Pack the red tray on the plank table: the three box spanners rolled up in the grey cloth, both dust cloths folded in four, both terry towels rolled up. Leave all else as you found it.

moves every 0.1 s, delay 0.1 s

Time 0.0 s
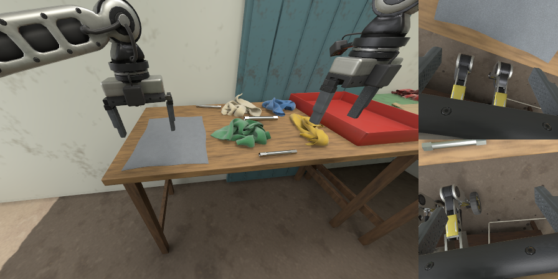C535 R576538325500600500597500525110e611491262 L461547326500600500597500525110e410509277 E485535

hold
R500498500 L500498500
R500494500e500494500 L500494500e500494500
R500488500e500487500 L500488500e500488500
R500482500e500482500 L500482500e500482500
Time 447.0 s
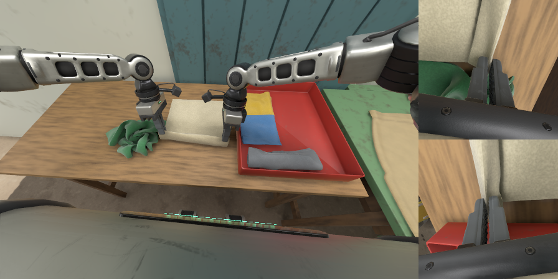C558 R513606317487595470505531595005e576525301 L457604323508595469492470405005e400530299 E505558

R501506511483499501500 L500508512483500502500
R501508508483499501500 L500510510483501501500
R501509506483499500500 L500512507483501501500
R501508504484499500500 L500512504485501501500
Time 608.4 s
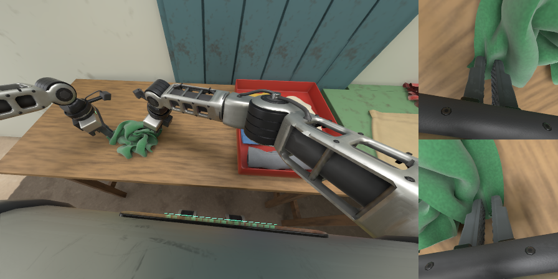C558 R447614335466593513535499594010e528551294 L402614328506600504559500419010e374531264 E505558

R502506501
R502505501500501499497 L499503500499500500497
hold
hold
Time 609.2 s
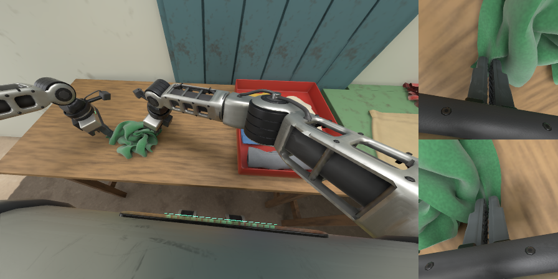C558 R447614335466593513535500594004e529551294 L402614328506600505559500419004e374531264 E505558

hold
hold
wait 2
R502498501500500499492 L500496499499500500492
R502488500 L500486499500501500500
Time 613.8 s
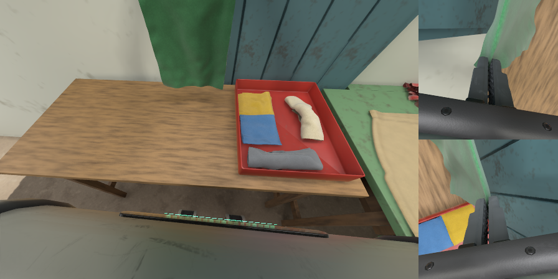C558 R513514373480586546511455589004e565501299 L458513376512589544497545411004e413502303 E505558

R502509508503500500500 L500510509502500499500
R503519516504501500500 L500522517504500499500
R503530518504501500500 L500531519505500499500
R502533514e509517503 L500534515504500500500e493516501
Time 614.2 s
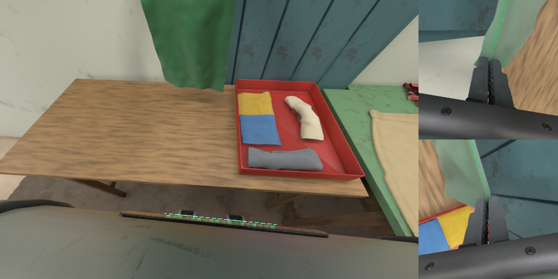C558 R513517376480585549512453587004e566503300 L459517379513588546497547412004e412504304 E505558

R502534507 L500534508e492515500
R502532502 L500532502e491513498
R501530495499500499500 L499530495499500500500e490512497
R501527489497500499500 L498526489496500500500e490511496
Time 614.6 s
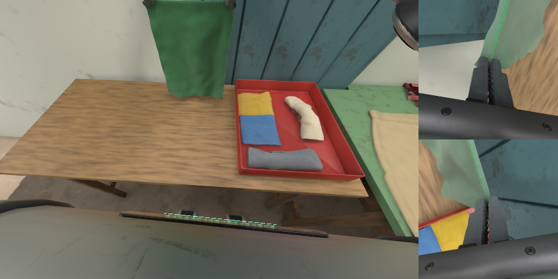C558 R514531379480584551512451586004e570511301 L459531383513586549497550413004e409511304 E505558

R500525481494500499500 L498525481493500501500e490511496
R500526476491500499500 L498526475492500501500
R499528471491499499500 L497528470492501501500
R499529467492499499500 L497529468492501501500
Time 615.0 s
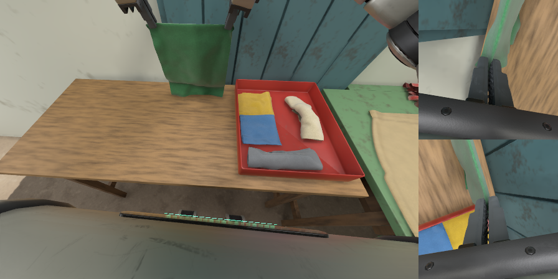C558 R513542372481588544511457590004e574516301 L458542376513590542497543410004e405516302 E505558

R499529466492499500500 L497529466492500501500
R500529465492500500500 L498529465492500501500
R499530465492500499500 L497529465492501500500
R499530465492499499500 L497530465492501500500
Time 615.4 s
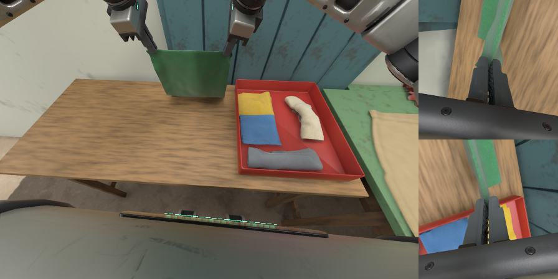C558 R512554359480592534510467594004e580523300 L457554362512594533496533406003e398521298 E505558

R499530466492499499500e512513495 L497530465491500501500e487508490
R499530466492499499500e511510495 L498529466492500501500e488506491
R499529466493500499500e510512495 L498528466493500501500
R499529465493500499500 L497529466494500501500
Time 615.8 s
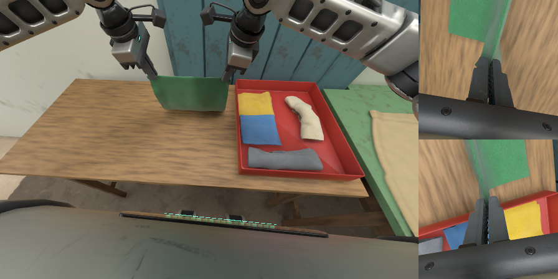C558 R512565346481595526509475596004e585528298 L457565350512596523495524403003e392525293 E505558

R499529466494499500500 L497530466494501501500
R499529466494499500500 L497529466494501500500
R499529466494500499500 L497529466494500500500
R498529466494500499500 L497529466495500501500
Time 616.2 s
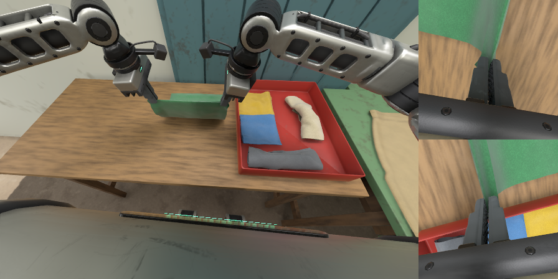C558 R511578330481597517508484598004e588535295 L456578334512598515494516401003e388528288 E505558

R499529467 L498529466495500501500
R500530467497499499500 L498530467496500500500
R499531467497499499500 L498531468497500500500
R498532469496500499500 L497532469497500500500
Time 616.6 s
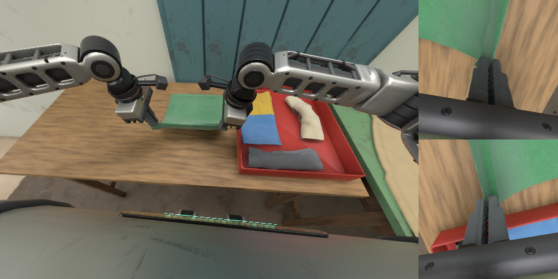C558 R510590317481598512508489599004e590542293 L455590320511599509494510401003e384533283 E505558

R499532471 L497532471
R499531474 L498531473
R499529477 L498528476e498506493
R500526480499500499500 L498525480
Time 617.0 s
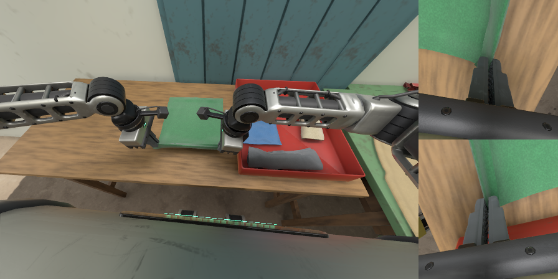C558 R509603305482598509508492599004e590549290 L454604309512599507494508400003e381537278 E505558

R500520484 L499520485
R500514488500500499500 L499515488
R501508493 L499508493
hold
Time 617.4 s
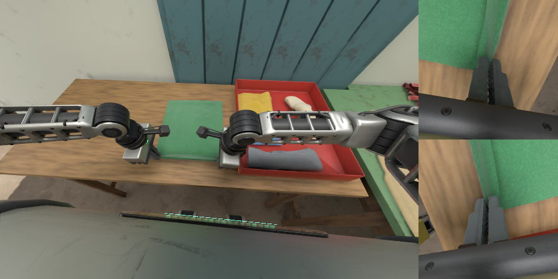C558 R509612298483598509508492599004e590555288 L454612302512599507494508400004e381539276 E505558

hold
hold
R500500500500500500500 L500500500500500500500
hold
hold
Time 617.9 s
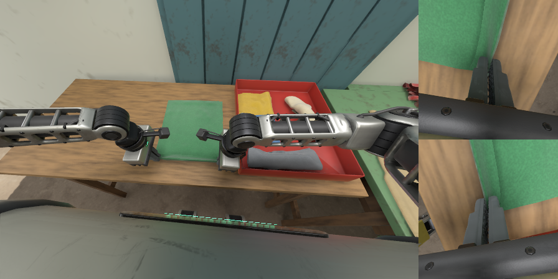C558 R508613298482598510508491599004e590555288 L454612302512599508494508401004e381539276 E505558

hold
R500500500500500500500 L500500500500500500500
hold
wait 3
R500501500500500500522 L500501500500500500522
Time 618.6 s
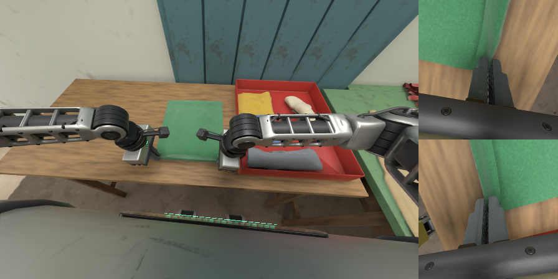C558 R508612298482598511508491599004e590555288 L454612302512599508495509401004e380539276 E505558

hold
R500500500
hold
R500494499499500499504 L500495499499501501504
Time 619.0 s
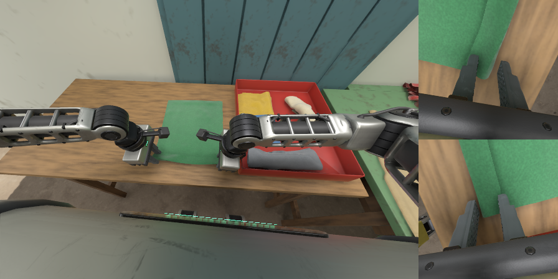C558 R508613298482598511508491599026e590555288 L453612302512599508495509401026e380539276 E505558

R501484498498500499500 L499485497498501501500
R501477507498499499500 L499479506
R501477522 L500478522499499501500
R500483536499499500503 L501483535498499501503
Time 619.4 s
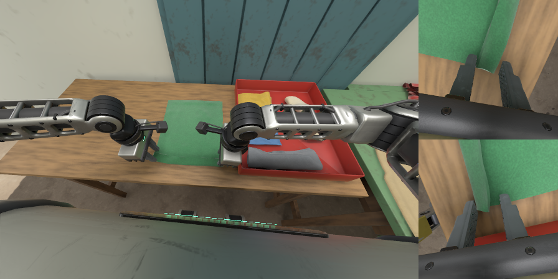C558 R509606300484598508507493599030e590552289 L453606304511599507494507400030e380537276 E505558

R500489542498500500500 L501489541498500500500
R500494544498500499500 L500494543498500500500
R500496545 L500497544
R500499544499499500503 L500498544499499500503
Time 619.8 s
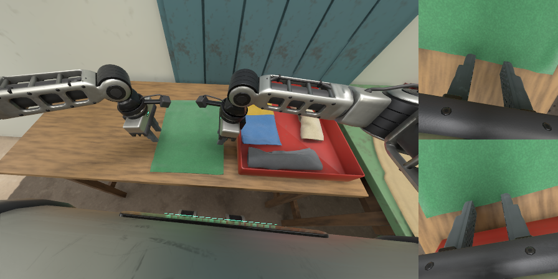C558 R509601318484599506507495600033e587547293 L454602321511599503494504400033e385537283 E505558

R500499545498499500500 L500500543499499500500e518499521
R500500545 L500500544499499500500
R501502544499500500500 L500501544499500501500
R501503544499500500503 L501502543499500501503
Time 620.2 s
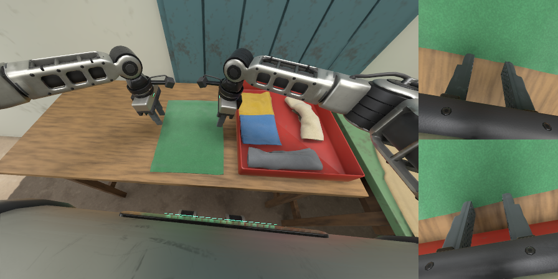C558 R509601337484599503505498600036e580545297 L454601340510599501496502400036e392537292 E505558

R501503545499500499500 L501504543499499500500
R501504543499499499500 L501505542499499500500
R501505541 L501506540499499500500
R501505534500500500500 L501505533
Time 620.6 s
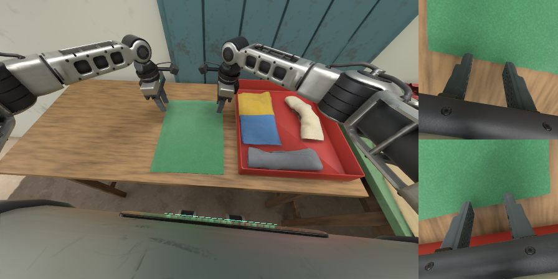C558 R510603355485599500504501600039e567544300 L454603358510599499496499400039e403538301 E505558

R501503520 L500503519500500501500
R500501506501500499504 L500501506500500501504
L500500500
L499500499501500500497
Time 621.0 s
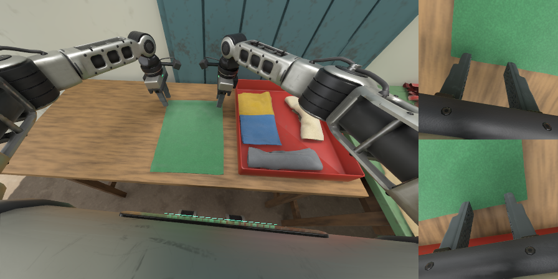C558 R510604362485599500504501600043e557542302 L455604365510600498496498400043e411539305 E505558

R501501501500500500497
hold
hold
R500510504501502501500 L501510505
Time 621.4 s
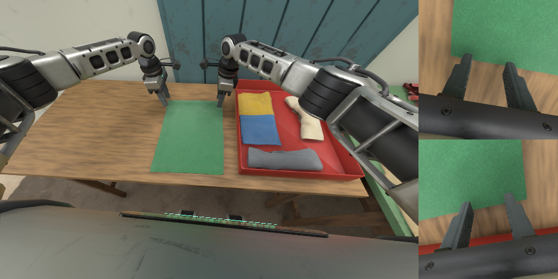C558 R510604362485599500504501600040e557542302 L454604364510600499496499400040e411539305 E505558

R501519508501503503500 L502520509500499499500
R501524508 L503525508
R501522505 L502521505
R500513502 L501513502501500500500
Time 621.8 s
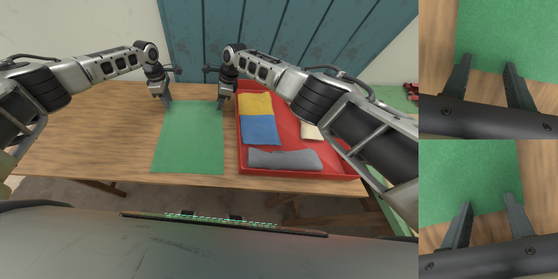C558 R510612365482598501507500600040e553545301 L455612367511599498497499400040e415543306 E505558

R500505501
hold
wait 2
R501501500 L500502500
R500503500 L500504500
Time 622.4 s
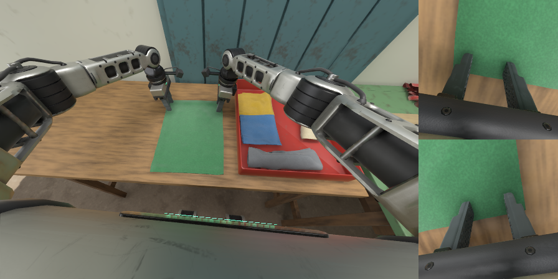C558 R510614365483598501507500600040e551546301 L455614368511599499497499400040e416544306 E505558

R500504500 L501505500
R500504500 L500504500
R500505500 L500505499
R500505500
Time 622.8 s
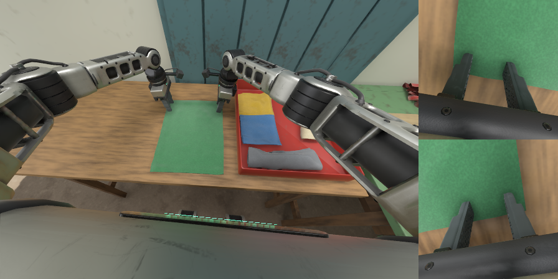C558 R510615366483598501507500600040e550547301 L455615368511599499497500400040e416545306 E505558

R500505500
hold
hold
R500505500500500500495 L500505500499500500495
hold
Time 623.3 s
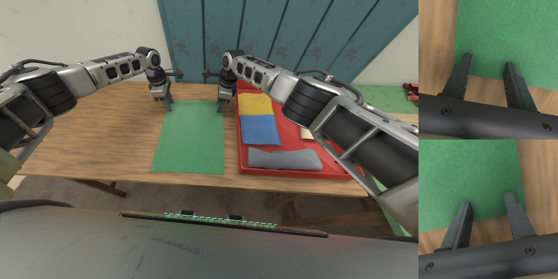C558 R510615366483598501507500600040e549547301 L455615368511599500497500400040e416545306 E505558

R500505500500500500495
L500504499499500500495
R500505500500500500497 L500505499
hold
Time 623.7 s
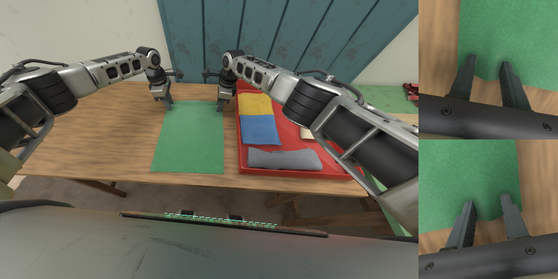C558 R510615366482598502507500600029e550547301 L455615368511599499497500400030e416545306 E505558

hold
hold
R500504500499500500495 L500505499500500500495
hold
R500505500500500500495 L500505499499500500495
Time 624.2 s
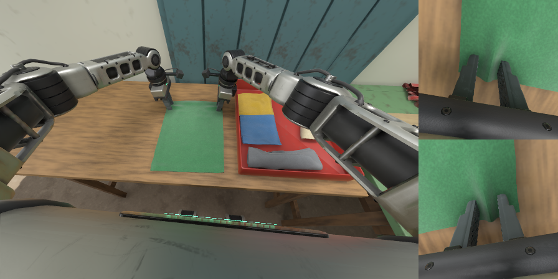C558 R510615366482598501507500600024e549547301 L455615368511599500497500400026e416545306 E505558

hold
L500505499499500500497
hold
R501504500500500500495 L500505499499500500495
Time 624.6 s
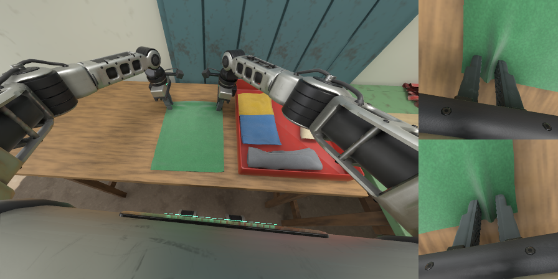C558 R510615366482598502507500600020e550547301 L455615368511599500497500400018e416545306 E505558

hold
R500505500499500499495 L500505500499500500496
hold
R500505500500501500497
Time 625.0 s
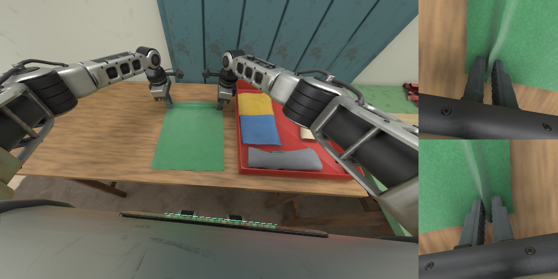C558 R510615366483598501506500600011e549547301 L455615368511599499497500400010e416545306 E505558

hold
R501505500500500500497 L500506499500500501497
hold
L499505499499500500497
